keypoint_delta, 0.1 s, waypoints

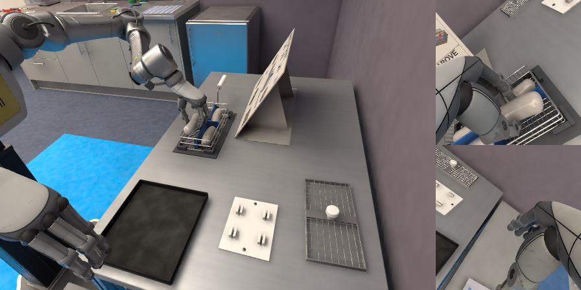R -242 325 197, 0 100 0, 96 0 -29, 104, tips 9 -10 133, 25 112 135, 7 113 135, -11 113 131. L -118 504 746, -7 100 2, -95 -7 29, 26, tips 15 -29 134, 26 -70 136, 6 -71 135, -11 -47 60. Base. Camera 583, -4 63 77, 100 7 0

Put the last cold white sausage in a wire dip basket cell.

R500500500500500500500500500 L499507499514501496489499505t501488497i499507498m501504498r500501500 B500500500
